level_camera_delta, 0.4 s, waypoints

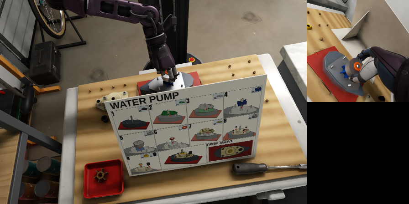R -14 602 425, -2 100 -1, 39 0 -92, 46, tips 13 10 104, 21 68 105, 6 69 105, -8 35 47, -18 35 43. Base. Camera 737, -10 88 46, 99 11 0

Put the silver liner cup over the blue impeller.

R500520501500499500485t501516497i499492499m500493498r500499501l500500500 B500500500
